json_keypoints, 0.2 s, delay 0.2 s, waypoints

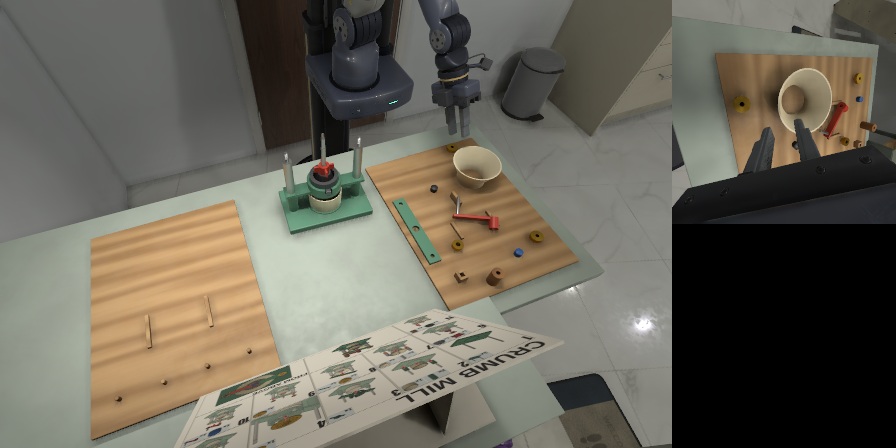R 476 102 958, 45 10 -89, 86 20 46, 30. Base. Camera 1036 -458 1582, -53 22 -82, 37 93 0
{"arm": {"points": [422.7, 89.6, 1064.2, 454.9, 96.9, 946.1, 498.0, 107.1, 969.1]}, "base": [0.0, 0.0, 0.000]}

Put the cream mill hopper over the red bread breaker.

{"arm": {"points": [436.1, 95.6, 1029.0, 469.7, 103.5, 911.7, 510.2, 113.2, 933.3]}, "base": [0.1, 0.5, 0.000]}
